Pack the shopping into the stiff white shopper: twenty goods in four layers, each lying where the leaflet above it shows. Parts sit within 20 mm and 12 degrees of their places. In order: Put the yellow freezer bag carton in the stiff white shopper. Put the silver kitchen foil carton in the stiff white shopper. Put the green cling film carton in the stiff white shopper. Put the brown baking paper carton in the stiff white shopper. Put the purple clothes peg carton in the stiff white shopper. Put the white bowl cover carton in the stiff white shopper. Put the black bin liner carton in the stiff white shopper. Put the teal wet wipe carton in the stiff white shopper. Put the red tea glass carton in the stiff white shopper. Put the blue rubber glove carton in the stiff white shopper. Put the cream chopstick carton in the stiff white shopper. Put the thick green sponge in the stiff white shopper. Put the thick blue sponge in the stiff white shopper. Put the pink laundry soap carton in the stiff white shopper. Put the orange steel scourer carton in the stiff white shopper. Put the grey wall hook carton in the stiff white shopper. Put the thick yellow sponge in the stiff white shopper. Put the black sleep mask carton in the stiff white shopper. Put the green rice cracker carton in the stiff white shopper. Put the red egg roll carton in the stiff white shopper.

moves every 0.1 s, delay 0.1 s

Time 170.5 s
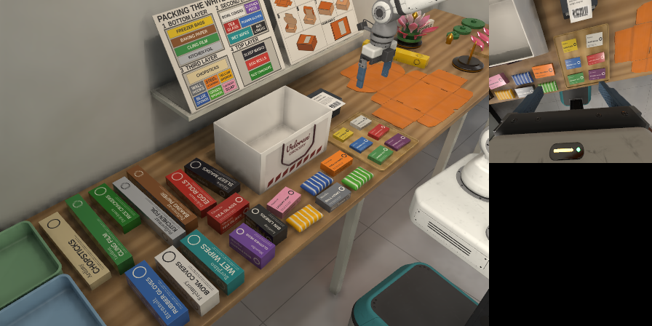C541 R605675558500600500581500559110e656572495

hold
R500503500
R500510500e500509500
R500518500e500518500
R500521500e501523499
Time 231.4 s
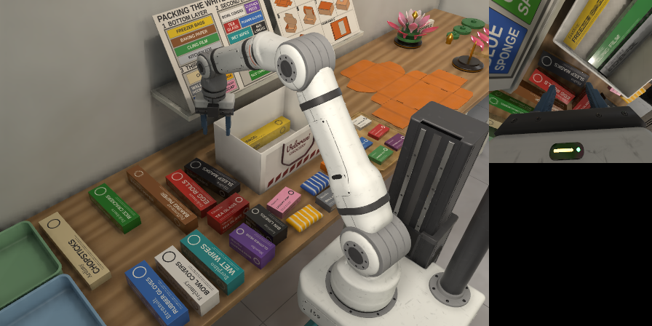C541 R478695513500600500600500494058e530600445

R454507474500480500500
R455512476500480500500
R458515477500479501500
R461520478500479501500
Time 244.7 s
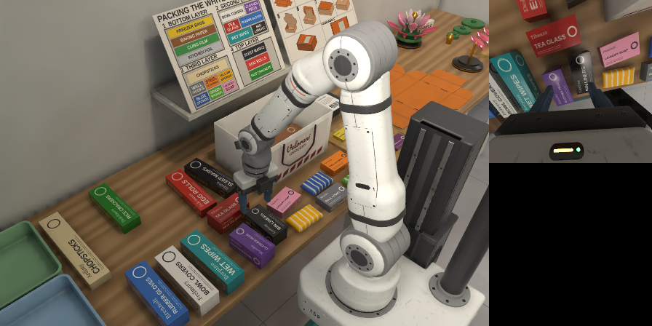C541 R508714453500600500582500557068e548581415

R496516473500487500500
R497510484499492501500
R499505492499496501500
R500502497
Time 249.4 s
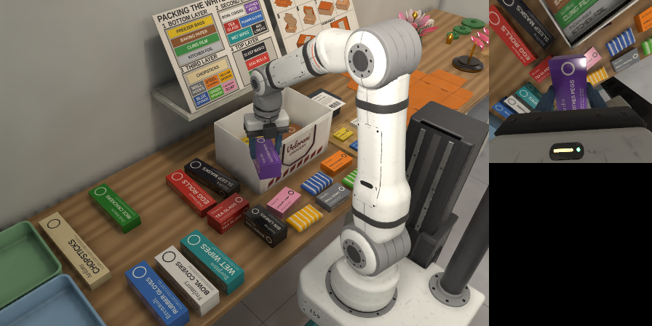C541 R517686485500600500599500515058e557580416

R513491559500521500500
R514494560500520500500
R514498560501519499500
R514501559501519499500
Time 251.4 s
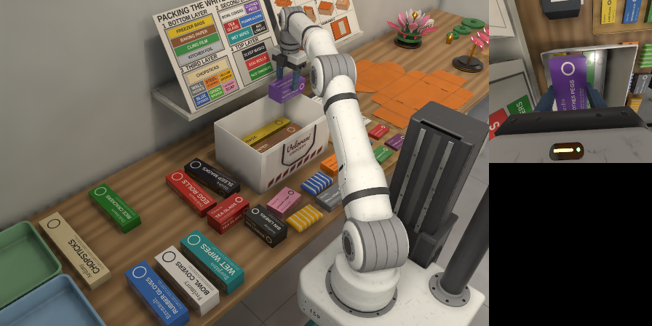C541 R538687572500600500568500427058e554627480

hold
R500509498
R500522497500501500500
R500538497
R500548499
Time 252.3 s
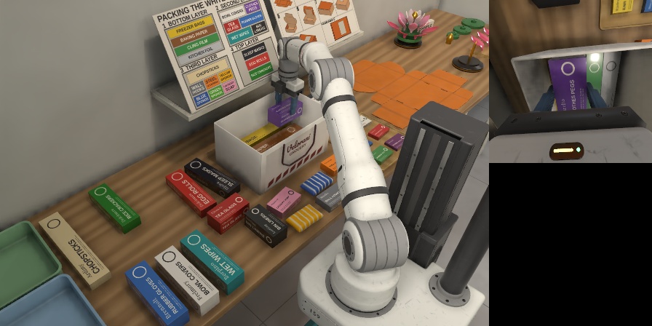C541 R538715571500600500568500426058e554632483

R500528500
R500519500
R500510500
R500505500
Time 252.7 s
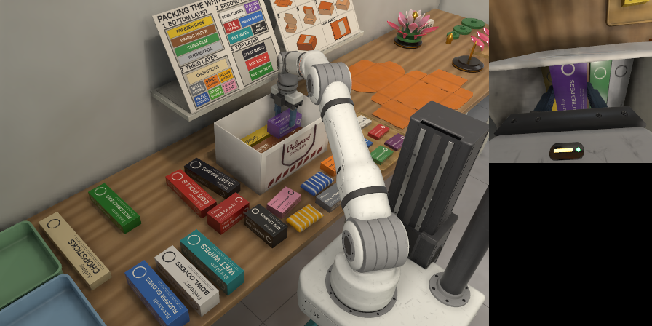C541 R538723571499600500568501426058e553635484

hold
hold
R500505500499500499514
R500505500499500499509
hold
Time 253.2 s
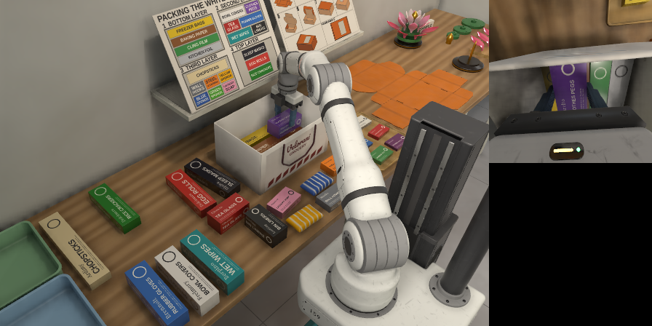C541 R538723571499600500568501426058e553635484

hold
hold
hold
R499494500
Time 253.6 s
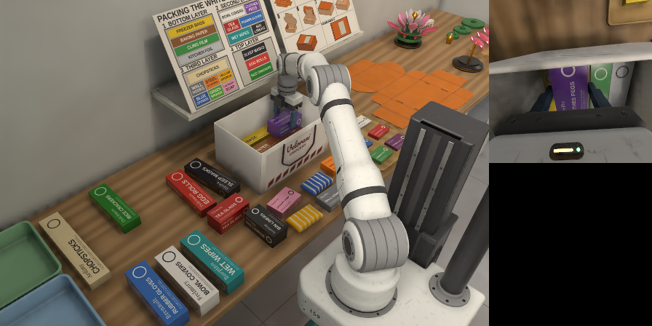C541 R538725571500600499568500426067e553636485

R500485500
R501473499
R503462497
R503453491500499500500
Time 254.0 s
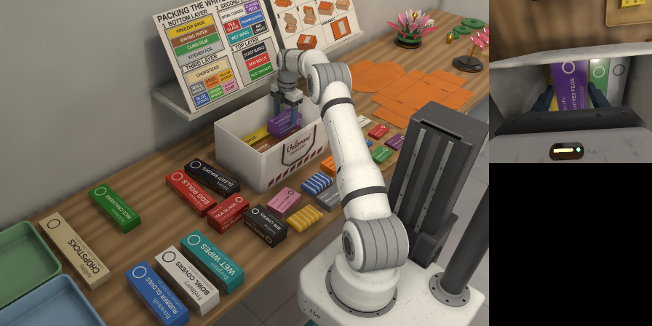C541 R538720571500600500568500426067e553634484

R501448483500497500500
R495453471500494500505
R487464460500490500500
R480478451500487500500
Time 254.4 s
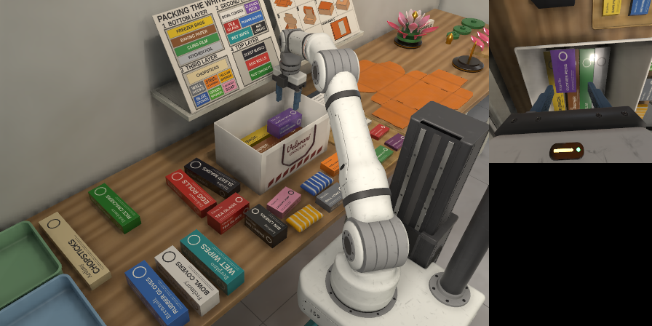C541 R538700564500600500571500429070e554620475

R476489448500486500500
R474496446499485500500
R473499446499485500500
R472499446499485500500
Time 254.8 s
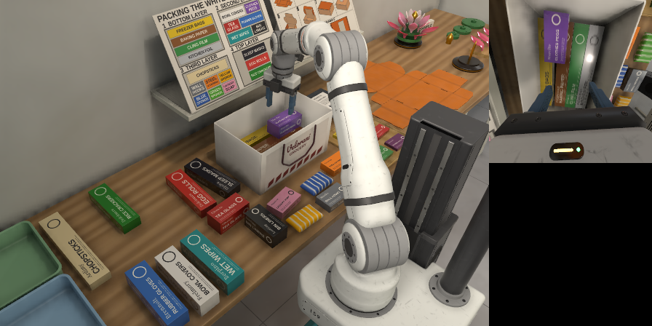C541 R529695544500600500583500444072e552603460

R473500446500485500500
R473500447500484500500
R473499447499484500500
R473499447499485500500
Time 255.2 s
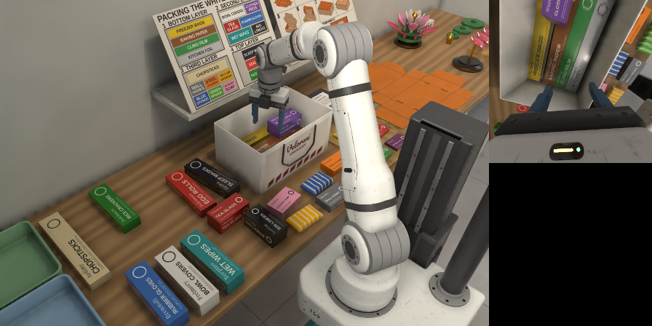C541 R518695523500600501593500463072e549594446

R473500446499485500500
R473501446500485501500
R473502447500485501500
R474504447499485500500
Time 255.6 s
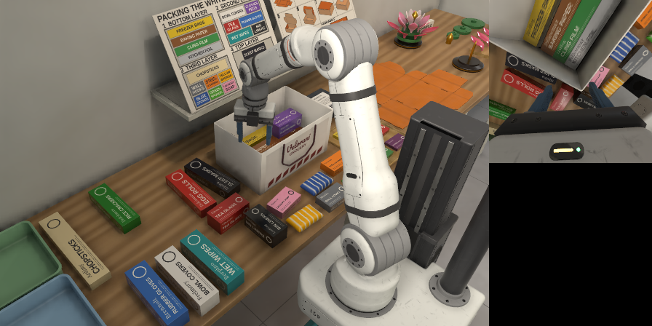C541 R507695501500600501599500484072e547587433

R473506448499485500500
R473508447499485500500
R473510448499484500500
R474512448499484500500
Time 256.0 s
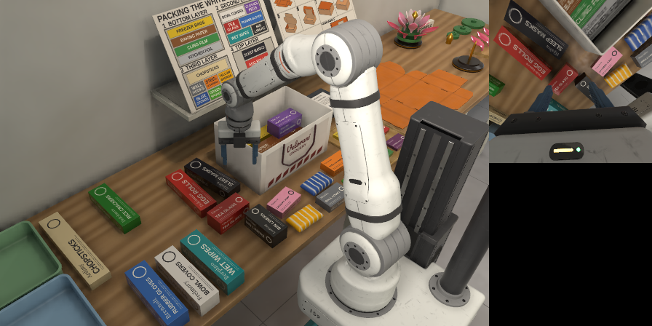C541 R496697480500600500600500505072e545584422

R474514449500485501500
R474515448500485501500
R474517449499485500500
R474519450499484500500
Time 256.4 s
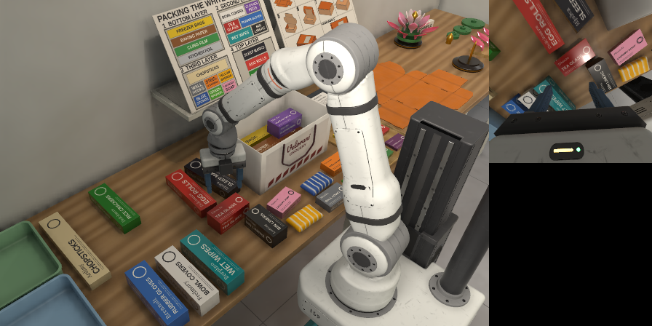C541 R486703459500600501597500526072e542583416

R474521451499485500500
R475521450500485501500
R475522450499485500500
R474522451499485500500
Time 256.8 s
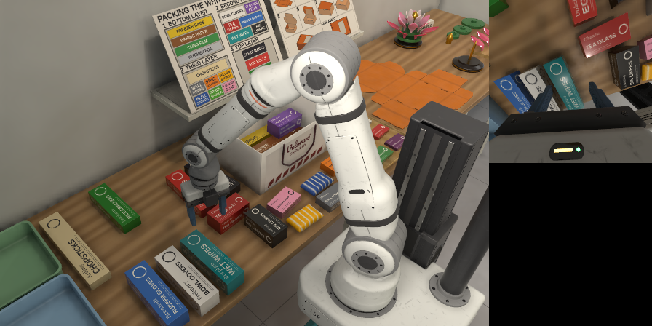C541 R476711439500600501589500546072e534585411

R474522452499485501500
R477519458500487501500
R483514468500490501500
R489509480499494500500
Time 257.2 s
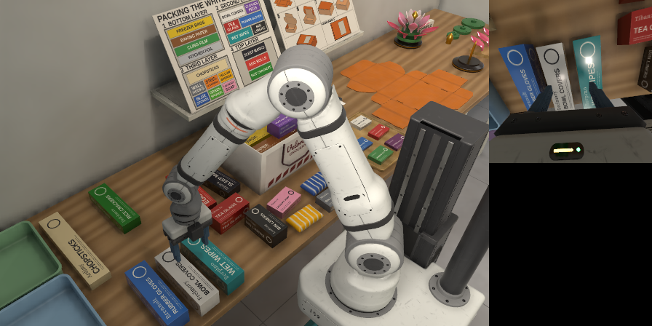C541 R466719419500600500578500563072e524589405

R494504490499497500500
hold
R499500499
hold
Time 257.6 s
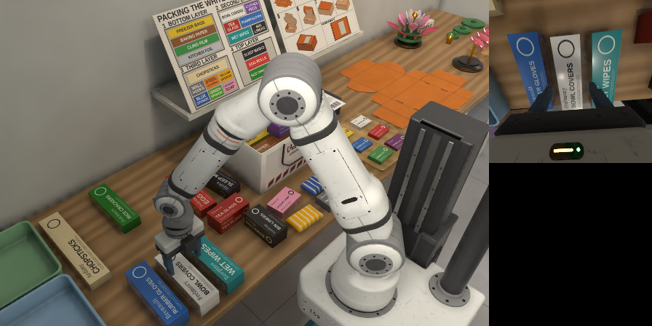C541 R463722414500600500574500568072e520591403

hold
R499509500
R499519500
R499528500
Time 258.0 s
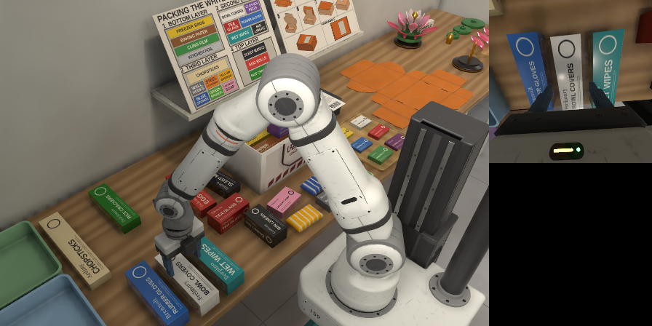C541 R463724414500600500574500567072e519591403

R499530500
R500526500
R500520500
R500511500
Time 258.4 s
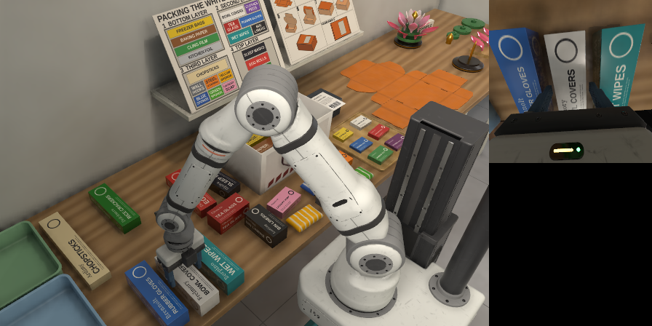C541 R462735414500600500574500567072e511597405

hold
R500500500
R501499500500500501480
hold
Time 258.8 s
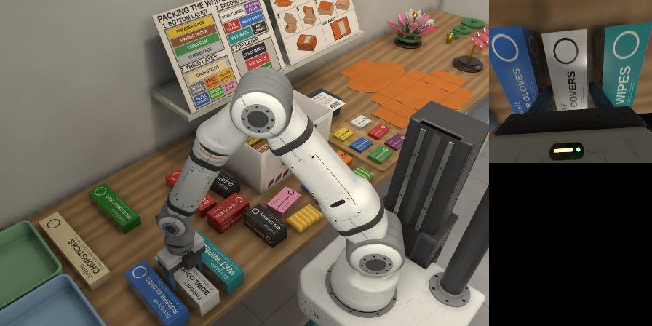C541 R462737414500600500574500567072e509598405

hold
R499500500
hold
hold
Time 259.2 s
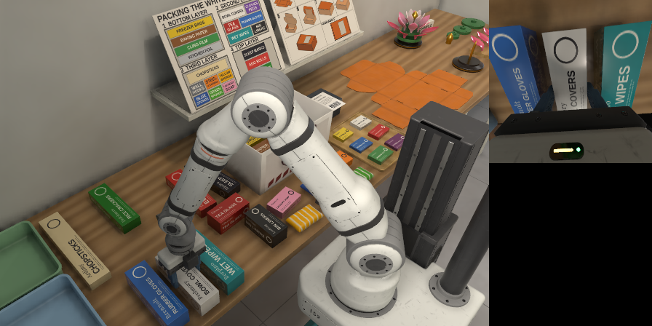C541 R462737414500600500574500567058e509598405

R500499500
R500492500500500500492
R500482500
R500468500
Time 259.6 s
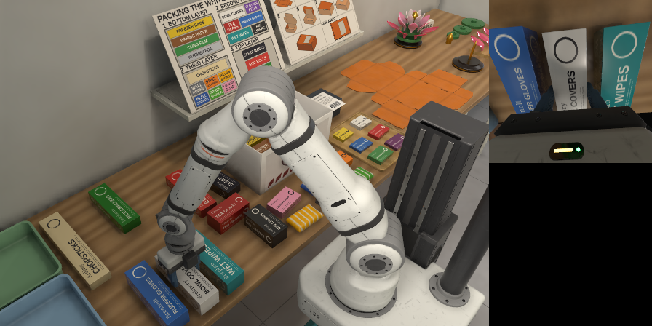C541 R462734414500600500574500567058e511596405

R500460500
R500463500500500500504
R500473500
R500486500
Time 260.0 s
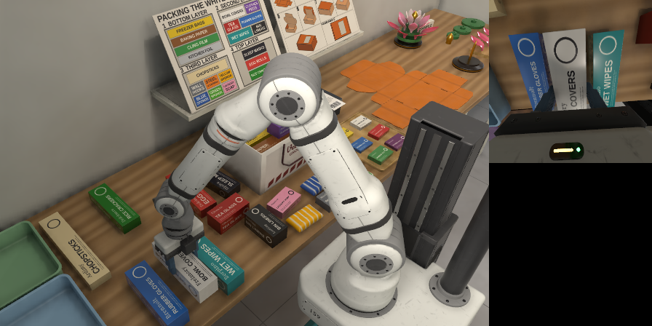C541 R462720414499600500574501567056e521590403

hold
hold
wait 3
R503494509500503500500
R506487518500507500500
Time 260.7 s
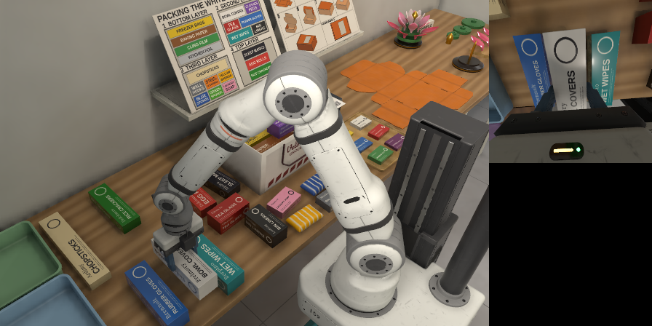C541 R462719414499600500574500567056e522589403

R511478532500512500500
R514473541500515500500
R516470548500518500500
R517471550500519499500
